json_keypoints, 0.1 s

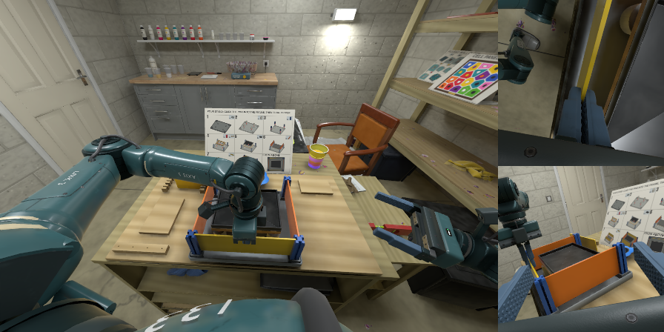R 436 -195 202, 24 97 7, 97 -24 0, 110. L 324 103 118, 0 0 -100, 97 26 0, 3. Base. Head 18 38. Camera 111 27 530, 75 25 -62, 31 -95 0
{"right": {"points": [406.8, -311.0, 193.2, 372.8, -179.2, 201.9, 498.9, -210.7, 202.1]}, "left": {"points": [324.0, 103.6, 237.8, 334.7, 106.2, 117.7, 312.4, 100.1, 117.8]}, "base": [0.0, 0.0, 0.000], "head": [0.317, 0.664]}

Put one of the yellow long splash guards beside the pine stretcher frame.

{"right": {"points": [406.8, -311.2, 193.4, 372.8, -179.3, 202.1, 498.9, -210.9, 202.3]}, "left": {"points": [324.1, 103.8, 236.9, 341.1, 107.9, 116.8, 306.2, 98.4, 117.0]}, "base": [-0.1, 0.2, 0.000]}
